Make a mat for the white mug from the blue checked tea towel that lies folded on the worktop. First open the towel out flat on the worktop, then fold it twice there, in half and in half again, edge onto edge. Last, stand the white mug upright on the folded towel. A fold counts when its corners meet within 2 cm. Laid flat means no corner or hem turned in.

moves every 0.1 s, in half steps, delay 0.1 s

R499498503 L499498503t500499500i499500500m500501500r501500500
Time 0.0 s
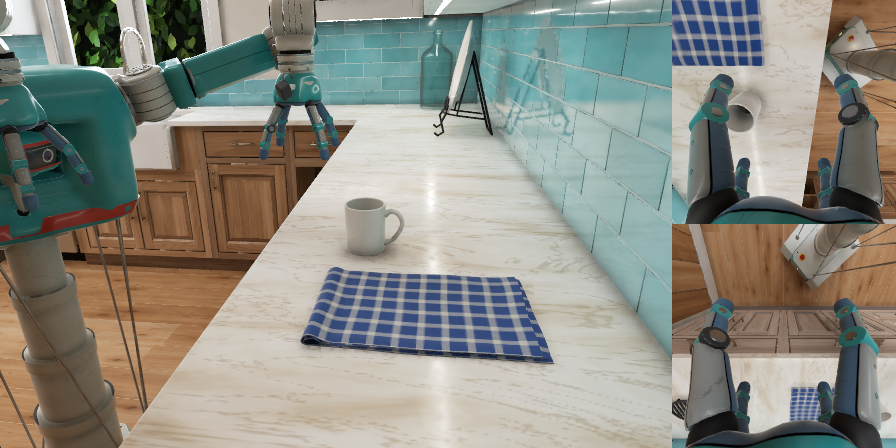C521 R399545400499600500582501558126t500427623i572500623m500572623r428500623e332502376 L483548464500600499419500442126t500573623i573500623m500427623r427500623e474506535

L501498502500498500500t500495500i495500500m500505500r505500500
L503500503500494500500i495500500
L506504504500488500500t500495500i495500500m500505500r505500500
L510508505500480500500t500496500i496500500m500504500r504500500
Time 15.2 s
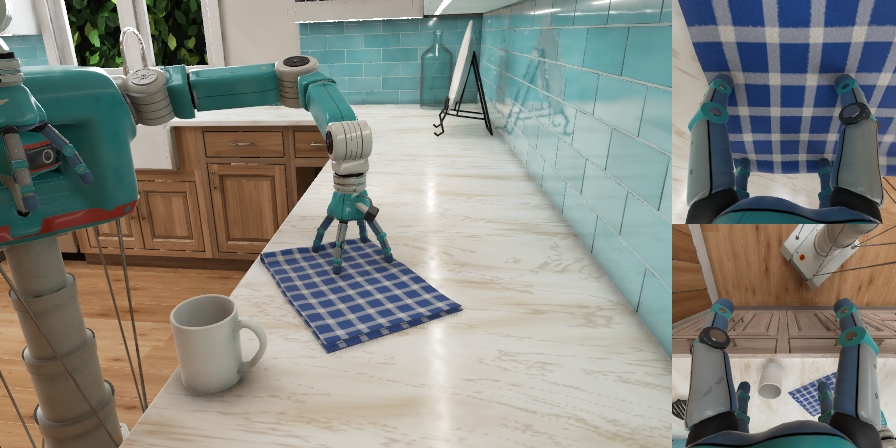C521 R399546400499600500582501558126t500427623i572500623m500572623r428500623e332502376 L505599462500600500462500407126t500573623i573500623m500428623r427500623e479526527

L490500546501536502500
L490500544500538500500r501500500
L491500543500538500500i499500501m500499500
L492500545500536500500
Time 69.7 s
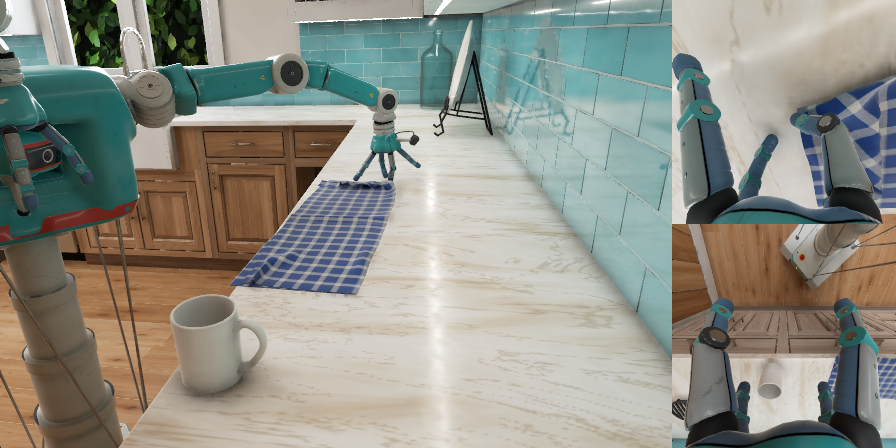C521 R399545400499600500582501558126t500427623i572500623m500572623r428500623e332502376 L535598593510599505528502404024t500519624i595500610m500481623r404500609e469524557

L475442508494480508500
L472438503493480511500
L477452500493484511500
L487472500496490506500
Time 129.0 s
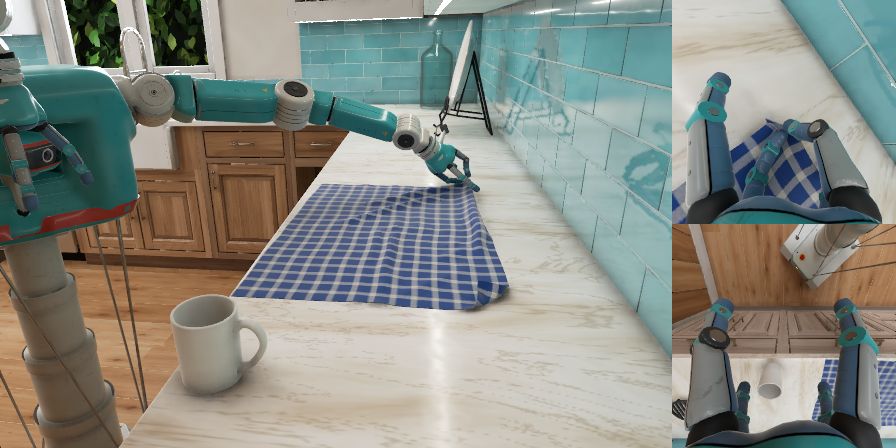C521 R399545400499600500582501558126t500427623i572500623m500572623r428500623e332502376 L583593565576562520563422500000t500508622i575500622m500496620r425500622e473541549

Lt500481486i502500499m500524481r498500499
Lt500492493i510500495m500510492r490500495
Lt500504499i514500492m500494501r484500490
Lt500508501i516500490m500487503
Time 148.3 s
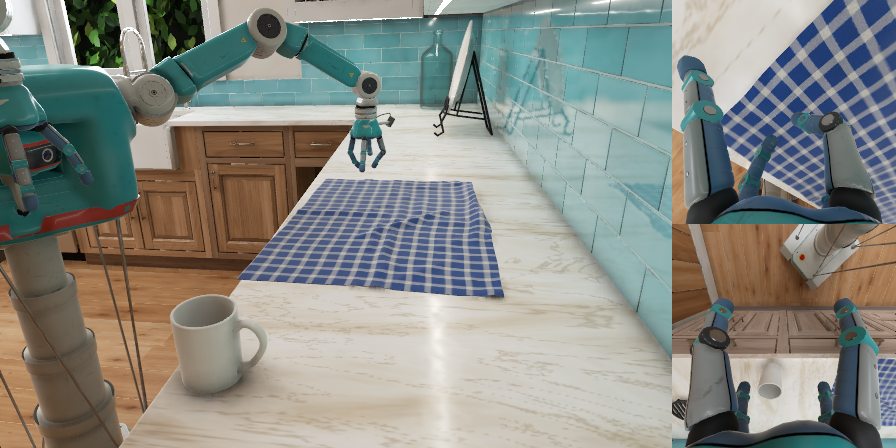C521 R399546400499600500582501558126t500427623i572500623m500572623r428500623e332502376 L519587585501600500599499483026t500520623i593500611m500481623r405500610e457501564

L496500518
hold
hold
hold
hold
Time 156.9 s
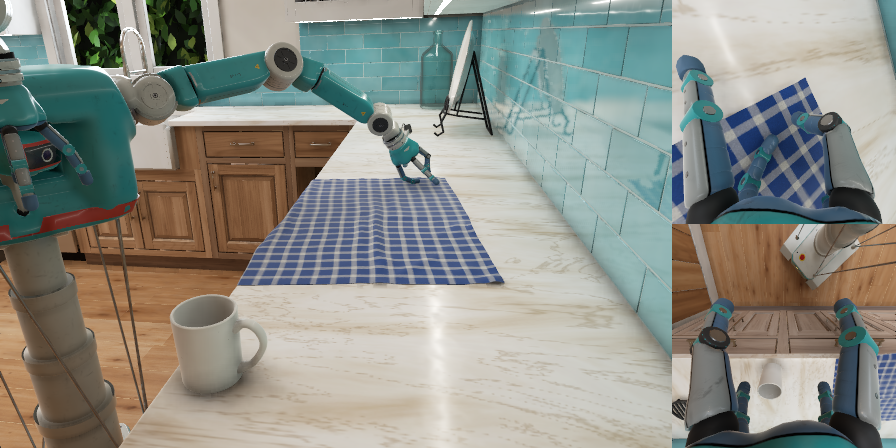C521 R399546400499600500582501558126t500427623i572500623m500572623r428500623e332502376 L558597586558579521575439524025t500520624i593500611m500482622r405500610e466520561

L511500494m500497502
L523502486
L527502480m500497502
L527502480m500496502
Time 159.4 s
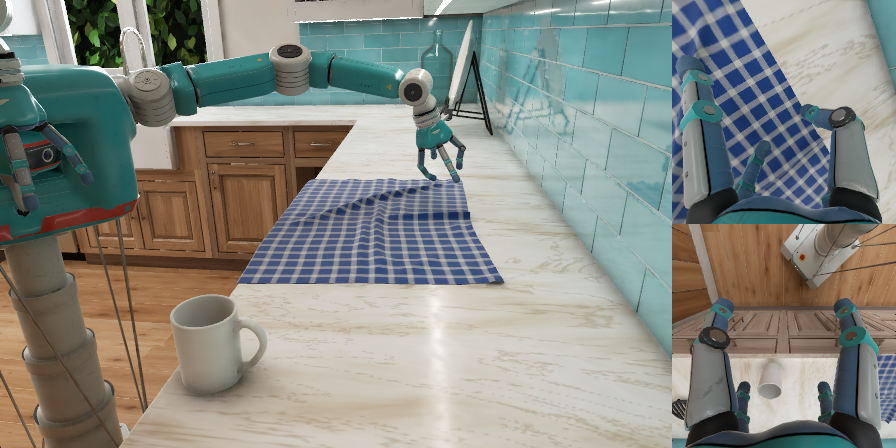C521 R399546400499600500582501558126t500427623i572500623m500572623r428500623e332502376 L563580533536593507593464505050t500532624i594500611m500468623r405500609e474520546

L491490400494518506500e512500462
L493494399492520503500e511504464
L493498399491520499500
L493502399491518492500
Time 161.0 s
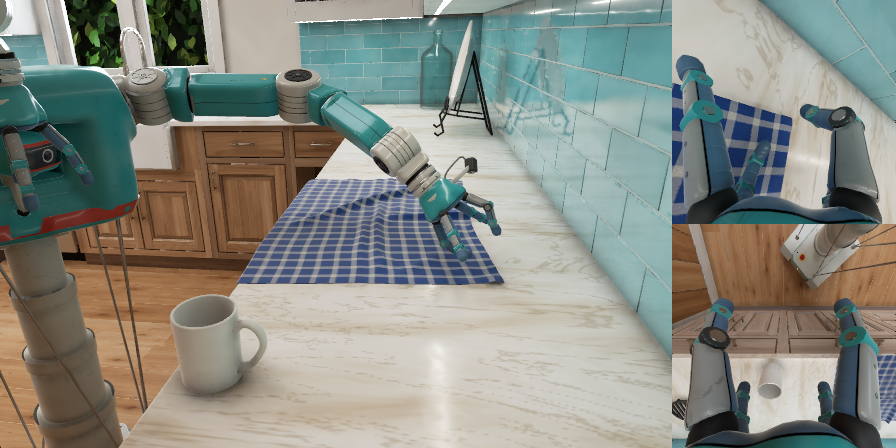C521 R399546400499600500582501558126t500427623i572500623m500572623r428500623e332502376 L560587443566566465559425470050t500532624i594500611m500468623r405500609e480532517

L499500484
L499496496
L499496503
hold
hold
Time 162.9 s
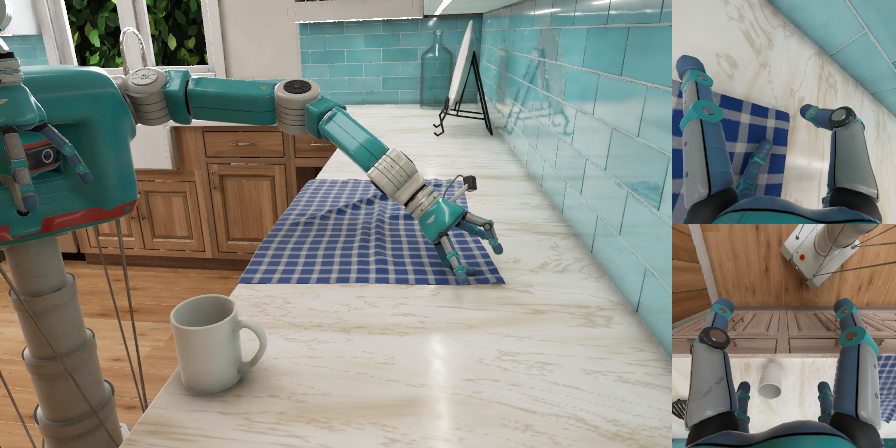C521 R399545400499600500582501558126t500427623i572500623m500572623r428500623e332502376 L560594439568563463556422470048t500532624i594500611m500471623r405500609e479537511

L507504464
L507502464m500493501
L507502466m500492501
L507504466
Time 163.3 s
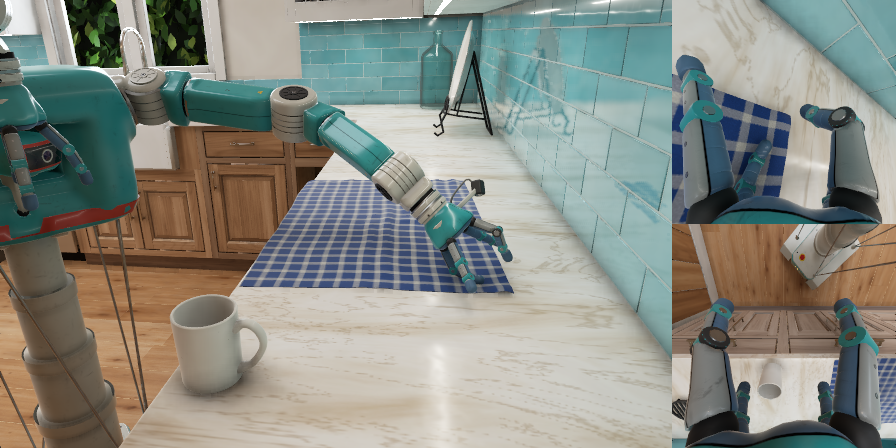C521 R399545400499600500582501558126t500427623i572500623m500572623r428500623e332502376 L561593431568563463556423470049t500532624i594500611m500470623r405500609e478539502

L506504468
L504504480m500493501
Lm500493501
hold
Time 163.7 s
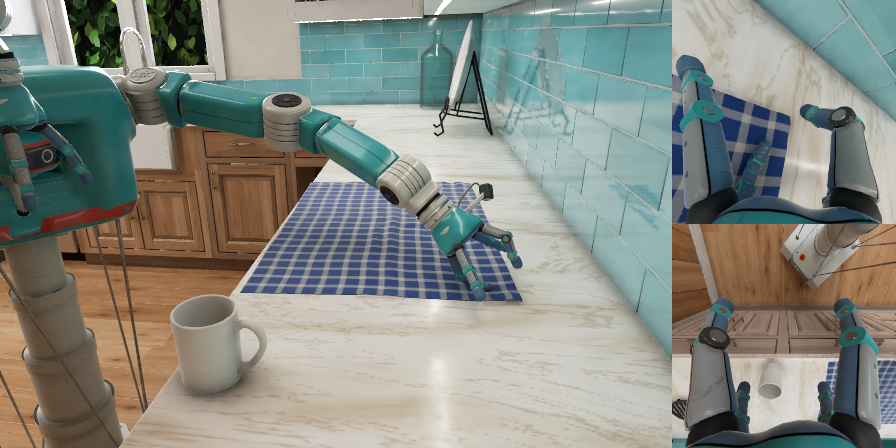C521 R399545400499600500582501558126t500427623i572500623m500572623r428500623e332502376 L563593426568563463556423470050t500532624i594500611m500469623r405500609e475542493

hold
L494478506501500502500t500495500m500500501r499500499
L486454515504502505500t500494499m500503500
L476440542510504509500t500494500m500506500
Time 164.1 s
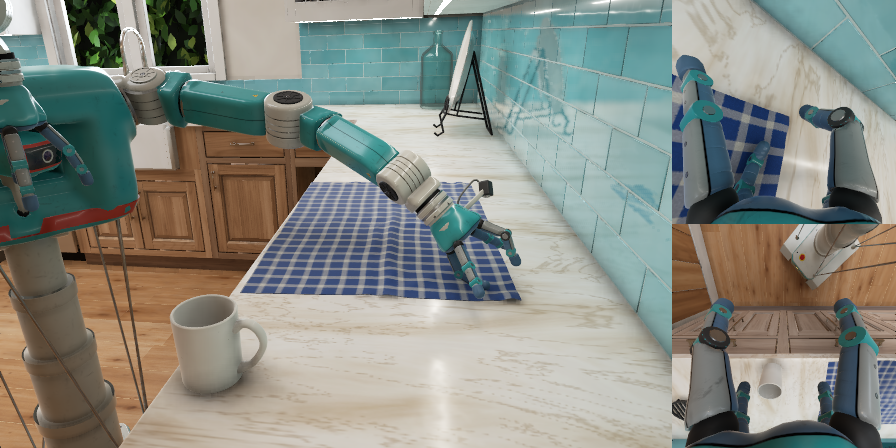C521 R399546400499600500582501558126t500427623i572500623m500572623r428500623e332502376 L562590426567565464557424469049t500530624i594500611m500467624r405500609e476540495

L463444570518508515500t500495500m500506500
L459460590523512518500m500506500e514440590
L459478596524516519500t500497499i502500498m500506498r499500499
L460484598524516521500t500492497i501500499m500512496r501500501
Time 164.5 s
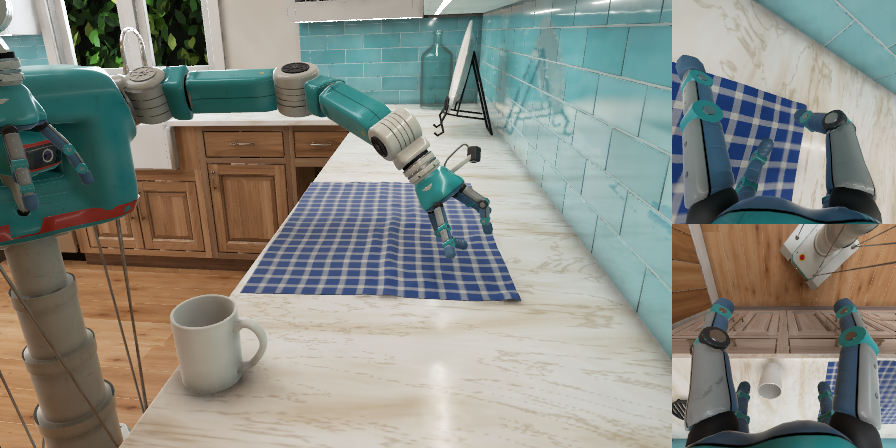C521 R399545400499600500582501558126t500427623i572500623m500572623r428500623e332502376 L554581442557576469562435455036t500524623i594500611m500474624r405500610e480528512

L458486599525516523500t500501500i503500497m500501500r498500498
L458484599525518523500t500502501r498500498
L458484599522520522500i503500497
L460486598520520523500r498500498
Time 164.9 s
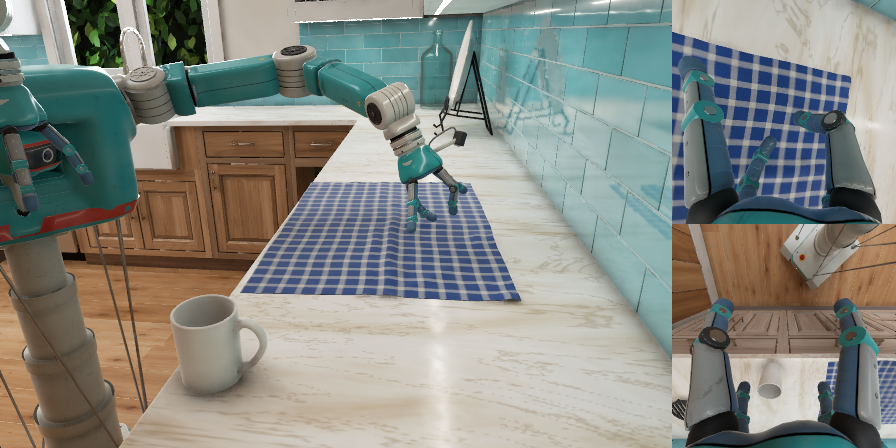C521 R399546400499600500582501558126t500427623i572500623m500572623r428500623e332502376 L545579464541589478563455437032t500523623i593500612m500478623r405500610e478520529

L460488600520518523500
L460488598519518523500
L457488597518520521500
L458490599515520518500
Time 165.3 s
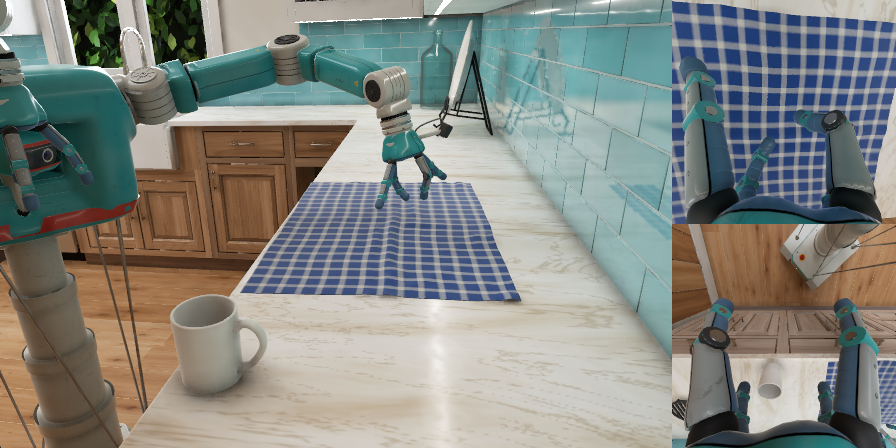C521 R399546400499600500582501558126t500427623i572500623m500572623r428500623e332502376 L536577485523597487559476423034t500523623i592500612m500476623r406500610e474515542

L458492599512520517500
L458496599512520517500
L457500597512520515500
L456502595508518512500
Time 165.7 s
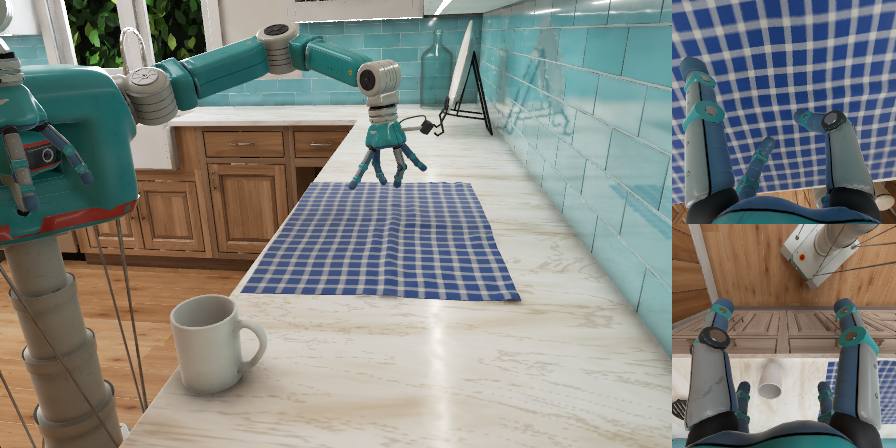C521 R399545400499600500582501558126t500427623i572500623m500572623r428500623e332502376 L527576505511599494549489414034t500523623i592500612m500476623r406500610e467509554

L457502597508518510500
L455504598505520509500
L455508596504520507500e450476545
L455510596504520505500
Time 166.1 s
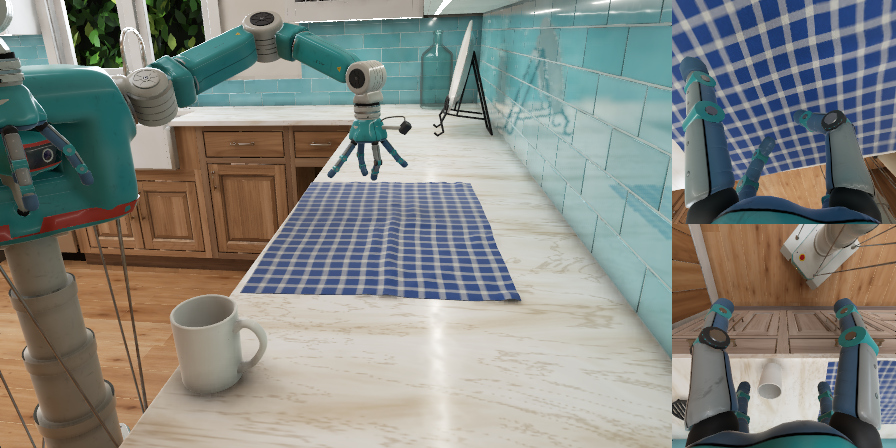C521 R399546400499600500582501558126t500427623i572500623m500572623r428500623e332502376 L516578529502600499535498406034t500523623i592500612m500476623r406500610e458502564

L455510596501520502500
L453512598501520502500
L455514596501520502500
L455514596500520500500
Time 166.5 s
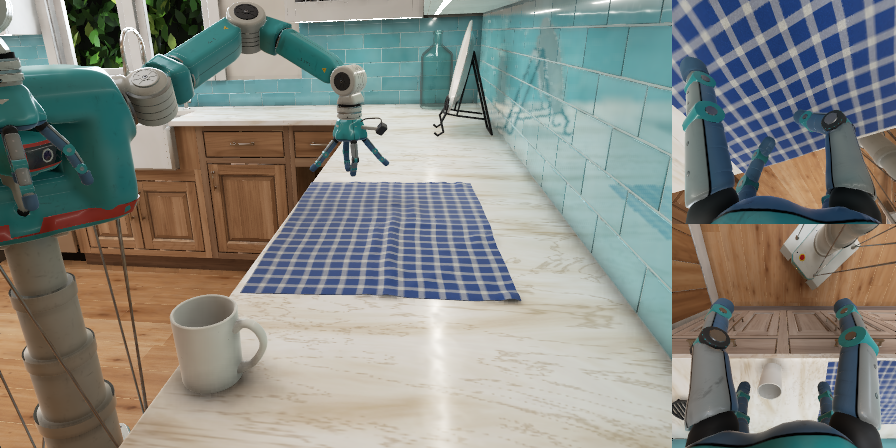C521 R399545400499600500582501558126t500427623i572500623m500572623r428500623e332502376 L506581550500600500520500402034t500523623i592500612m500476623r406500610e446497572

L455514596500520500500e450490528
L454514594500520500500e454498526
L454514594500520500500e455500524
L456514593500518500500e459504522
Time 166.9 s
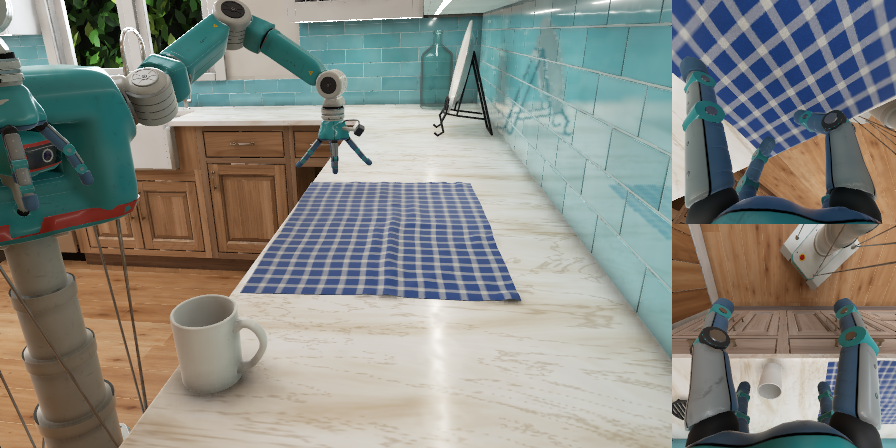C521 R399546400499600500582501558126t500427623i572500623m500572623r428500623e332502376 L496585571500600500504500400034t500523623i592500612m500476623r406500610e435494578

L459512584500516500500e469500515
L470508561500514500500e486492503
L483504537500508500500e499490496
L493500517500504500500e502494495
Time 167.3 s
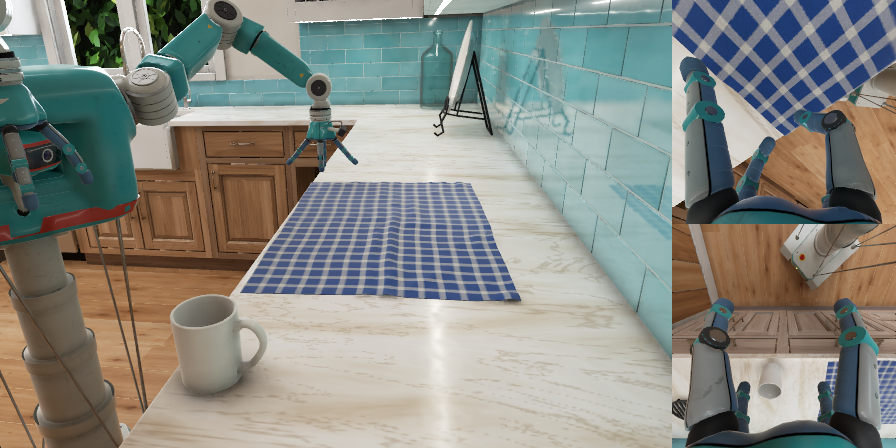C521 R399545400499600500582501558126t500427623i572500623m500572623r428500623e332502376 L489588586500600500494500400034t500523623i592500612m500476623r406500610e428494581

Le503498497
hold
L498498501
L498498501500492500500
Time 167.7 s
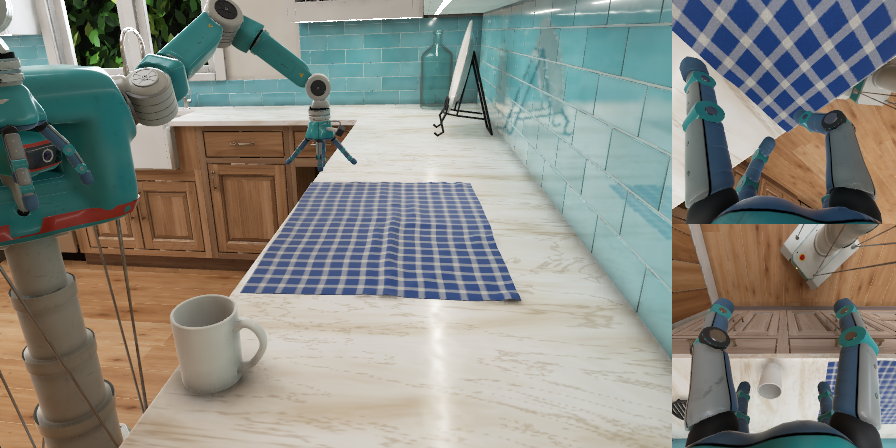C521 R399545400499600500582501558126t500427623i572500623m500572623r428500623e332502376 L488588588500600499492500400034t500523623i592500612m500476623r406500610e429493581

L500498500500458500500e517482482
L500498500500420500500
L500500500501404502500
L500498500500402500500
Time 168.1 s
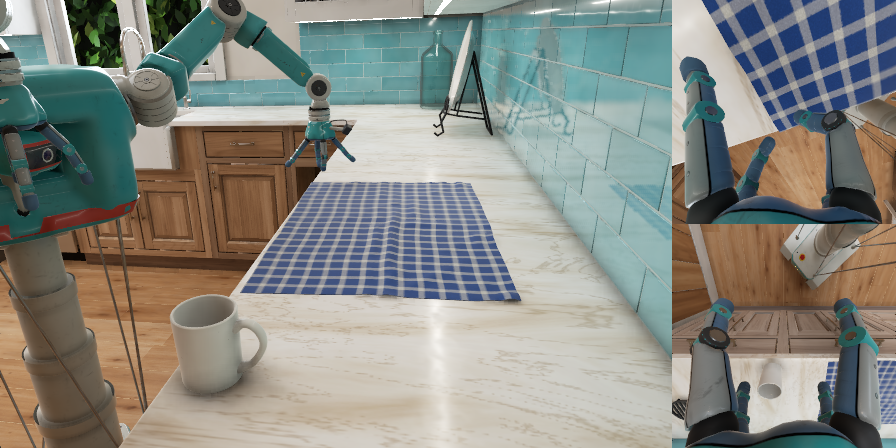C521 R399545400499600500582501558126t500427623i572500623m500572623r428500623e332502376 L488588588500600500533500406034t500523623i592500612m500476623r406500610e431490578

L499498503500400500500
L498498501500400500500
L500498500502402499500
L501502502500408500500
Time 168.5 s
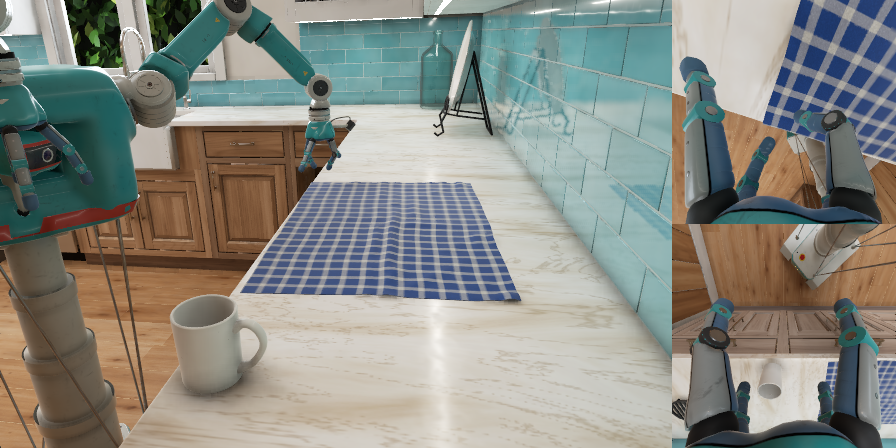C521 R399545400499600500582501558126t500427623i572500623m500572623r428500623e332502376 L488588588500600500589500454034t500523623i592500612m500476623r406500610e436487573

L500516506500444500500
L503530514501482502500
L503534514501498502500
L504532511
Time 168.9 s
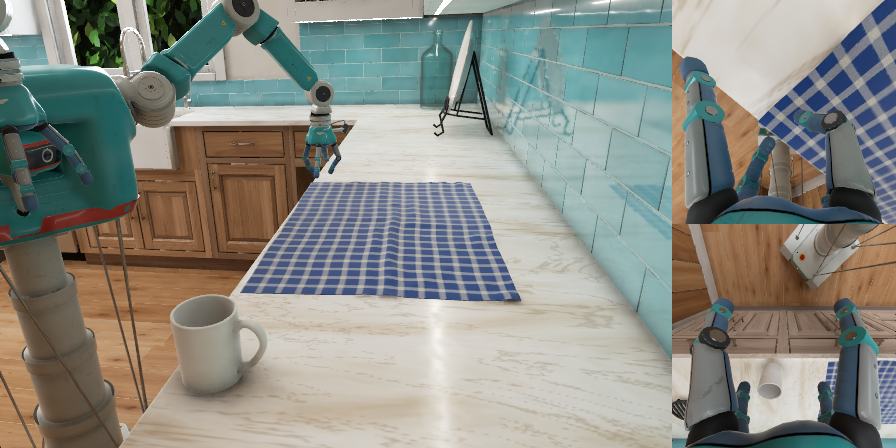C521 R399545400499600500582501558126t500427623i572500623m500572623r428500623e332502376 L488593590499600500599501487034t500523623i592500612m500476623r406500610e440488570

L500524506
L499518503
L499516503
L500514500
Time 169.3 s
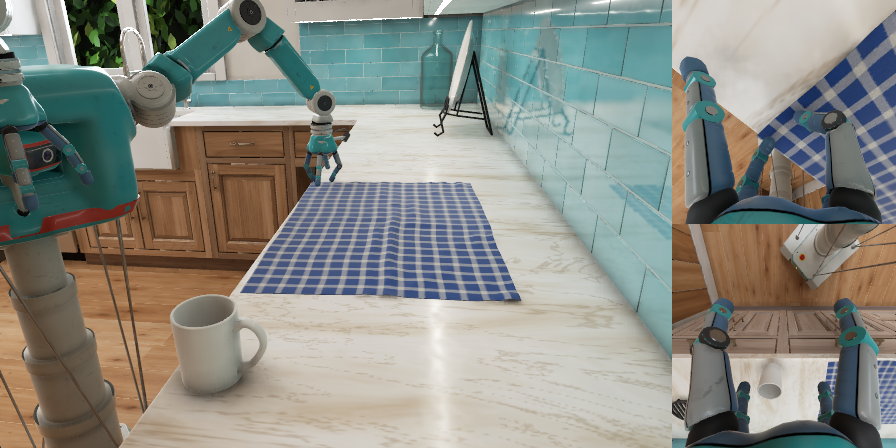C521 R399545400499600500582501558126t500427623i572500623m500572623r428500623e332502376 L488598591499600500599501487034t500523623i592500612m500476623r406500610e444492571

L500508500
hold
L498504501
Lt500502500
Lt500497500i504500496m500504500r498500498
Lt500496500
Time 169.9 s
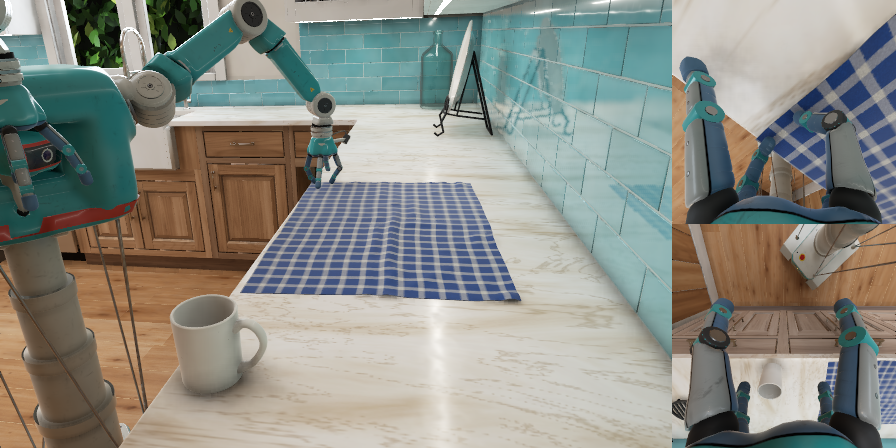C521 R399546400499600500582500558126t500427623i572500623m500572623r428500623e332502376 L489599591500600500599500487033t500523623i592500612m500476623r406500610e445492571

Lm500504500
Lt500497501m500504501
Lt500497501m500504501
Lt500497501m500504501
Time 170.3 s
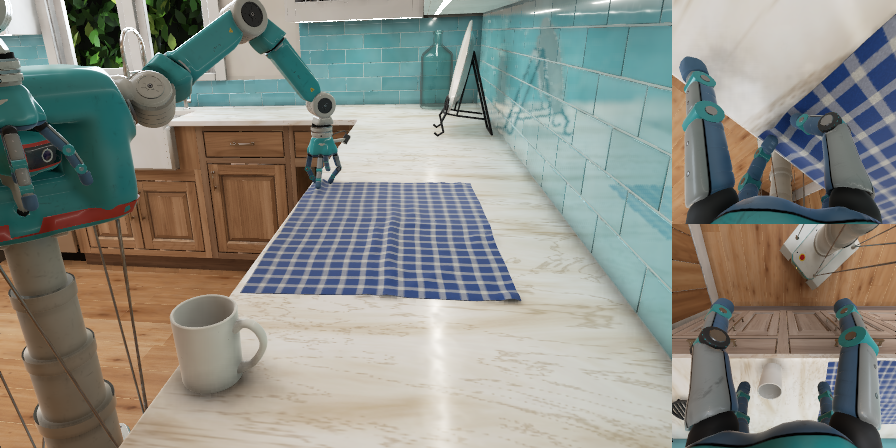C521 R399546400499600500582500558126t500427623i572500623m500572623r428500623e332502376 L489599591500600500599500487023t500518623i592500612m500482623r406500611e445493571

Lt500496500m500505500
Lt500495500m500505500
Lm500505500
Lt500496500m500504500
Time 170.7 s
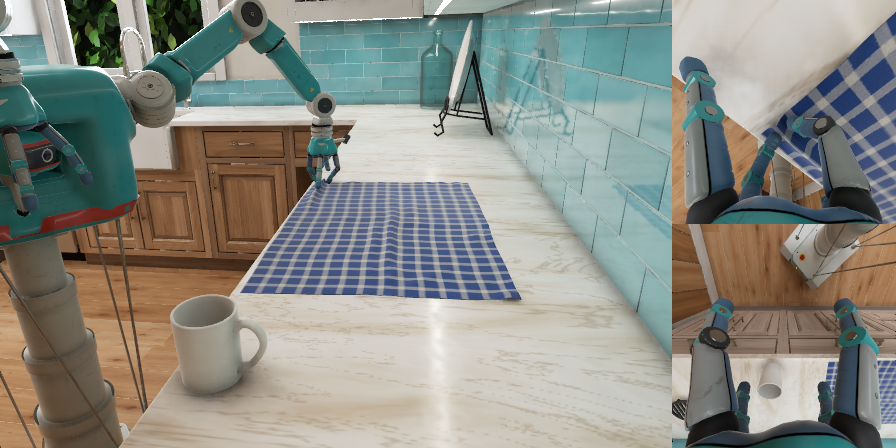C521 R399546400499600500582501558126t500427623i572500623m500572623r428500623e332502376 L489599591500600500599500487012t500513623i592500612m500488623r406500611e445492571

Lt500496500m500504500
Lt500496501m500504501
Lt500497501m500504501
Lt500496500m500504500
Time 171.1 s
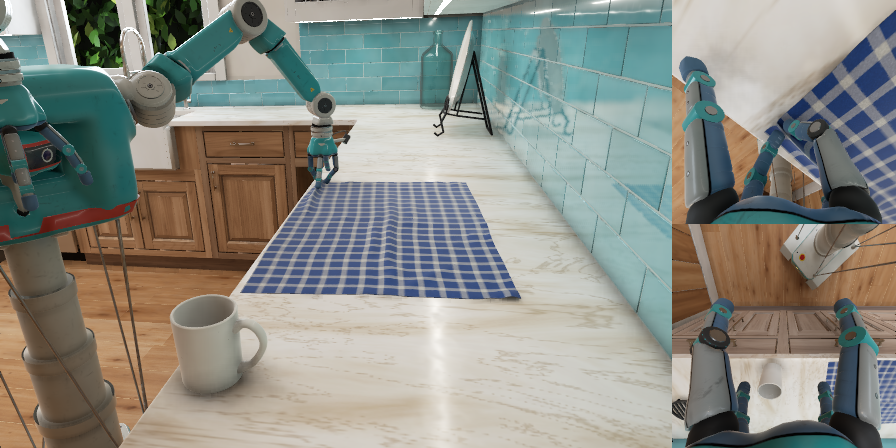C521 R399545400499600500582500558126t500427623i572500623m500572623r428500623e332502376 L489599591500600500599500487003t500508623i592500612m500492623r406500611e445493571

Lt500499499m500504500
Lt500490494i503500497m500514491r499500499
Lt500481488i501500500m500526481r501500501
Lt500475482i498500502m500532472r504500503
Li496500503m500531473r506500504
Lt500477483i495500504r506500504
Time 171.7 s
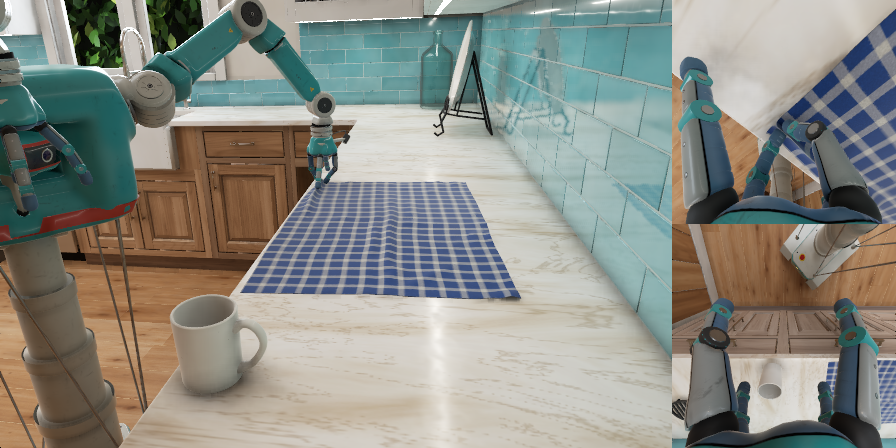C521 R399546400499600500582500558126t500427623i572500623m500572623r428500623e332502376 L489599591500600500599500487000t500507623i591500613m500494623r409500613e445492571

Li495500504r506500504
Li495500503r506500504
Li497500502r506500503
L500502500i498500501r506500503
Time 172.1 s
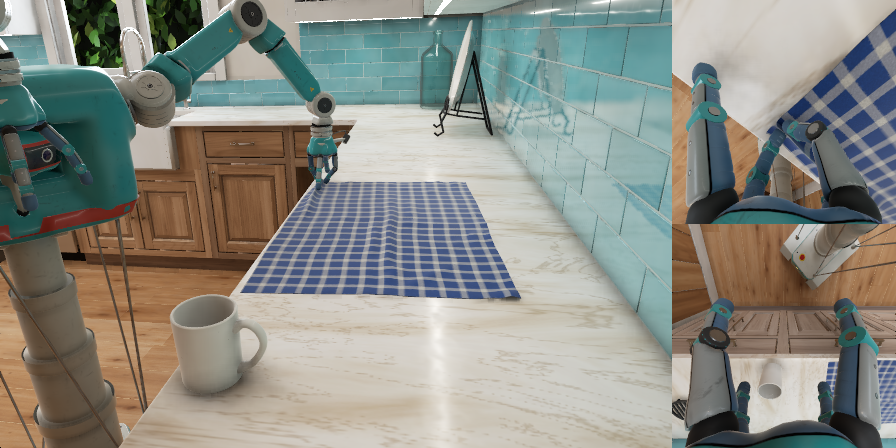C521 R399545400499600500582500558126t500427623i572500623m500572623r428500623e332502376 L489599591500600500599500487000t500507623i586500617m500494623r415500617e445492571

L500488500i497500502r506500503e489496506
L499470498r505500503
L502452495i497500502r505500502
L506444492i499500501
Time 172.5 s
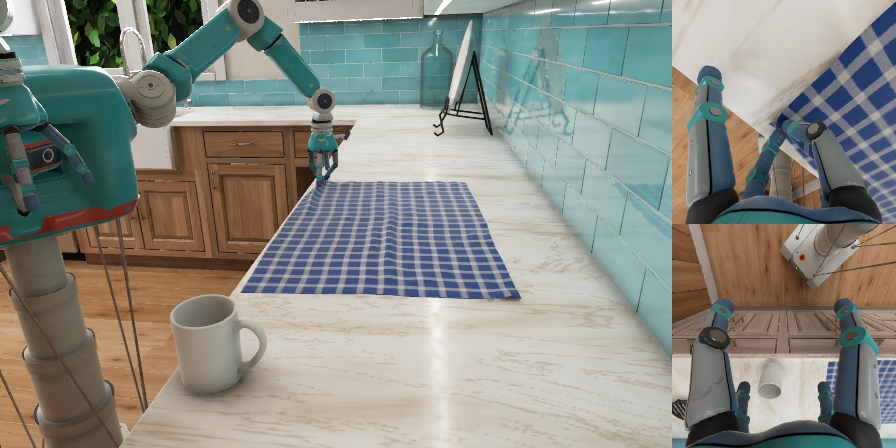C521 R399545400499600500582501558126t500427623i572500623m500572623r428500623e332502376 L489595591500600500599500487000t500507623i582500619m500494623r422500621e442491572

L509446489
L509456489i501500499
L504474494i502500498
hold
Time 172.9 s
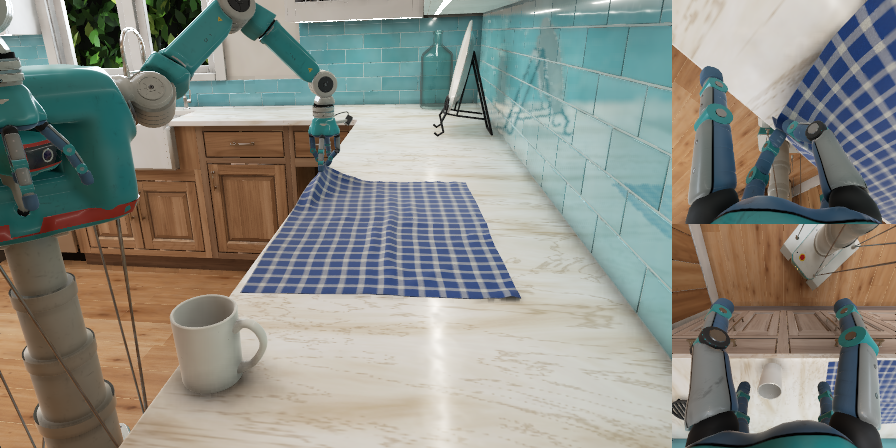C521 R399545400499600500582501558126t500427623i572500623m500572623r428500623e332502376 L490585588500600500599500487000t500507623i582500620m500494623r425500622e438486570

hold
hold
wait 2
Le493506511
L500498500e486512520
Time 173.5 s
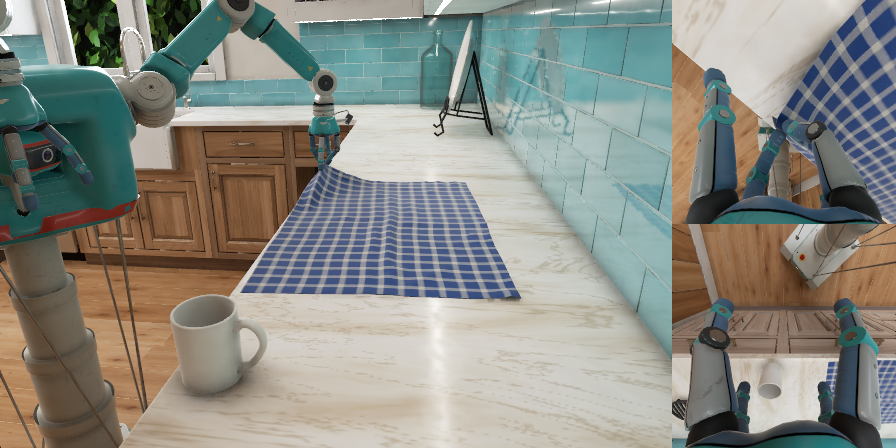C521 R399545400499600500582501558126t500427623i572500623m500572623r428500623e332502376 L490585588499600500599501487000t500507623i580500620m500494623r425500622e438485570

Le482514523
Le482516523
Le482518523
Le482520523
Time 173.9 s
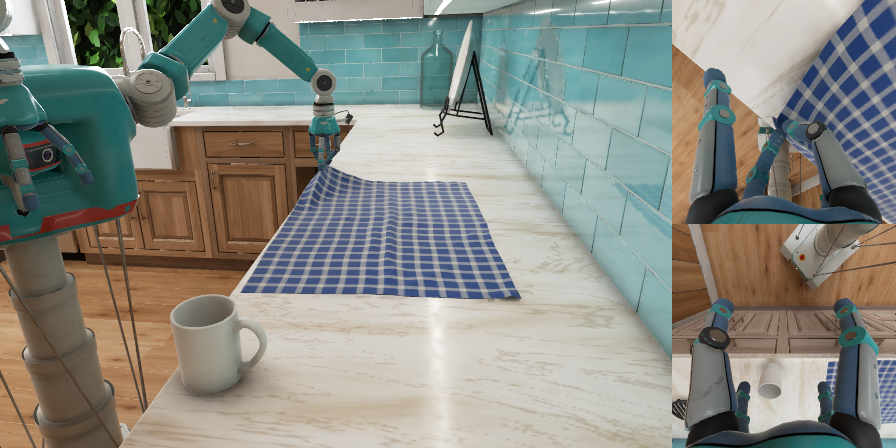C521 R399546400499600500582501558126t500427623i572500623m500572623r428500623e332502376 L491585588500600500599500487000t500507623i580500620m500494623r425500622e434488575

L503490497e485514518
L512474485502506499500e492504507
L522454471502512499500
L532434457500518500500
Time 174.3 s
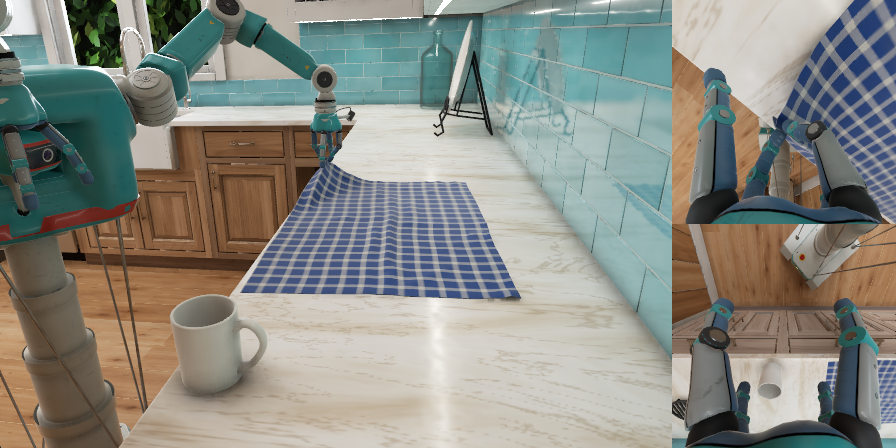C521 R399545400499600500582501558126t500427623i572500623m500572623r428500623e332502376 L492582587500600501599500485000t500507623i580500620m500494623r425500622e431491578

L538420449500522500500
L541416446503522501500
L540416444503522501500
L541416441500522500500
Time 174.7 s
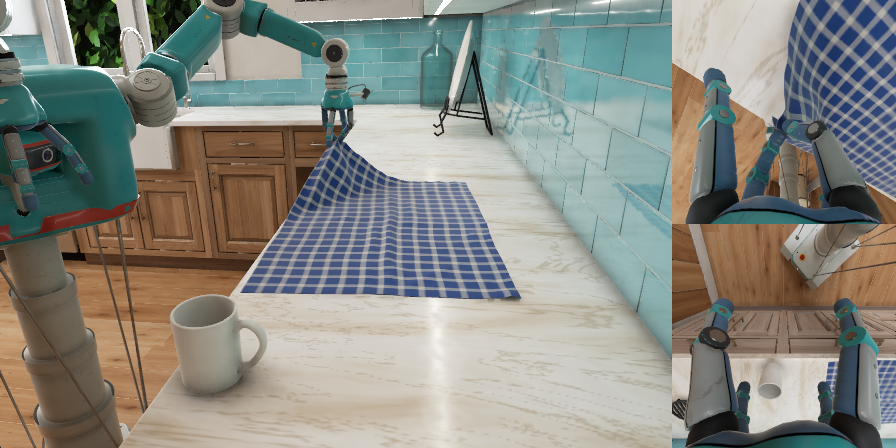C521 R399545400499600500582501558126t500427623i572500623m500572623r428500623e332502376 L501564575500600502595501468000t500507623i580500620m500494623r425500622e432488576

L537420436502524499500
L533426430503526501500
L528432423504526501500
L521440414506526500500e537512483
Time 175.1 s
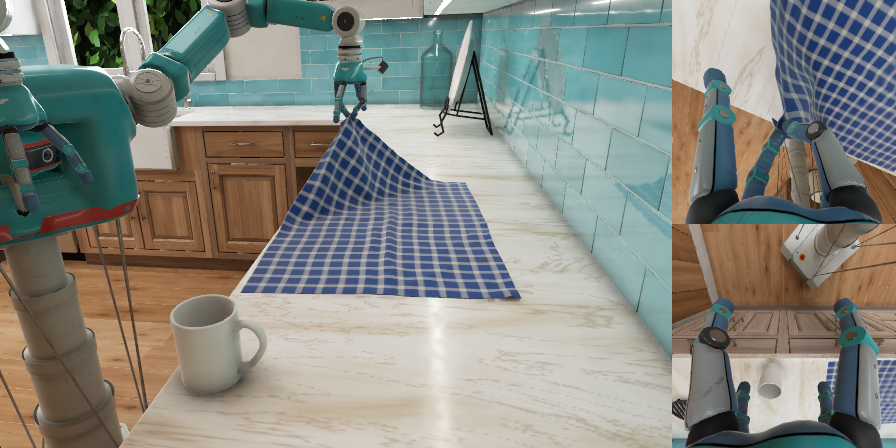C521 R399545400499600500582501558126t500427623i572500623m500572623r428500623e332502376 L509547560500600504587502451000t500507623i580500620m500494623r425500622e437487572

L514450406506526500500m500531474
L508460400506526500500
L499470397507524502500
L493482394509524501500
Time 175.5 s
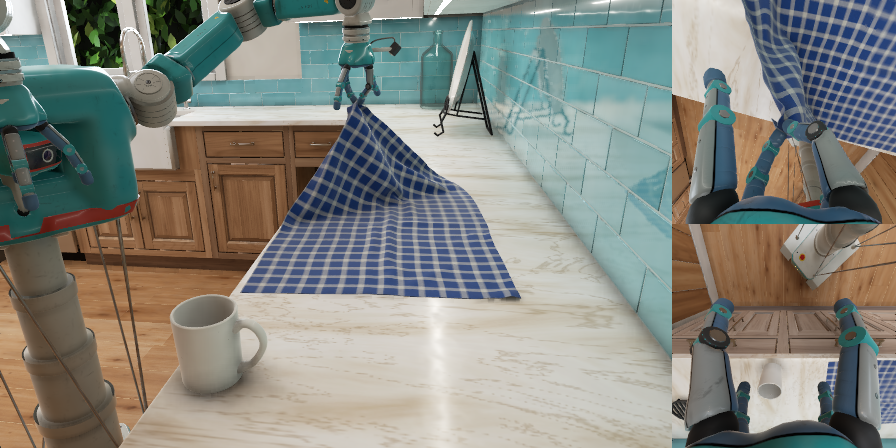C521 R399545400499600500582501558126t500427623i572500623m500572623r428500623e332502376 L512537538501600510576505435000t500507623i580500620m500495623r425500622e446490568

L488490392509524501500
L483498394510522503500
L480504403510520503500
L483508425507516502500
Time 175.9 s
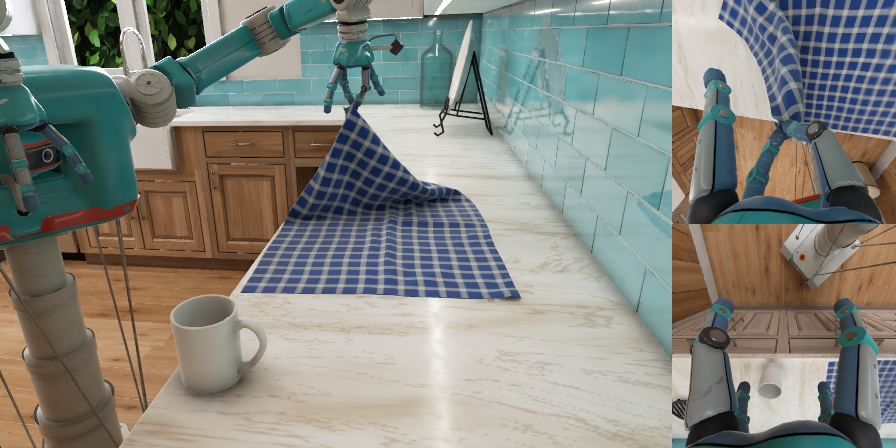C521 R399546400499600500582501558126t500427623i572500623m500572623r428500623e332502376 L509536515502599517563512423000t500507623i580500620m500495623r425500622e459499560

L486510446504514501500e531524466
L484508453504512501500e519500468
L480510448507514502500e517496464
L474522431510518503500e525504449
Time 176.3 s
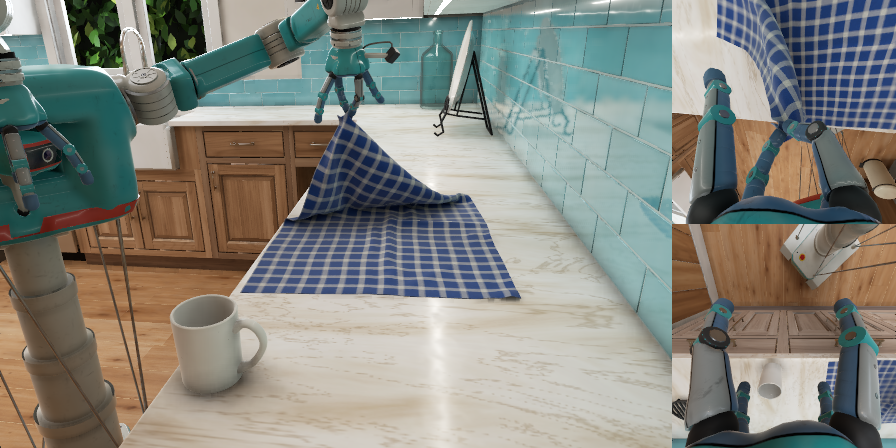C521 R399545400499600500582501558126t500427623i572500623m500572623r428500623e332502376 L506538504503598521556516419000t500507623i580500620m500495623r425500622e468506551

L467536416510522505500e530514439
L461546412512524504500e530520433
L457554417512524504500e526516428
L453560425513522506500e519512432
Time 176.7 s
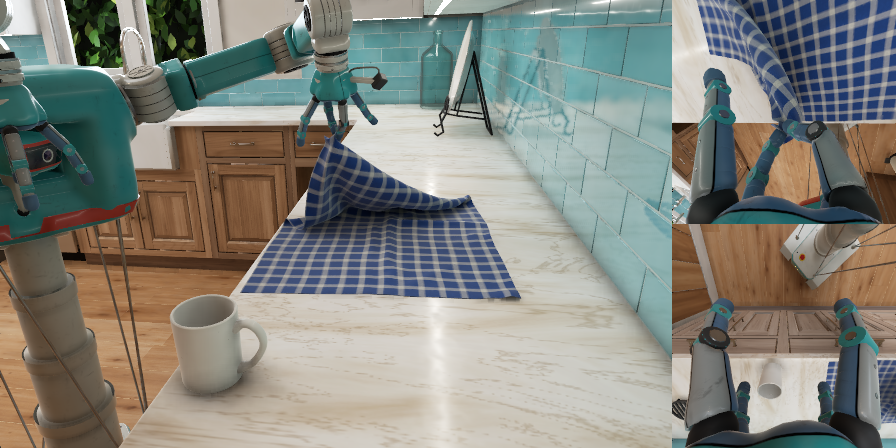C521 R399546400499600500582501558126t500427623i572500623m500572623r428500623e332502376 L498547484505595530540526412000t500507623i580500620m500495623r425500622e474509538

L451566432513522506500e514506430
L451570436511522507500e510506431
L450572439511522507500e506504426
L450574441511520507500e504512418
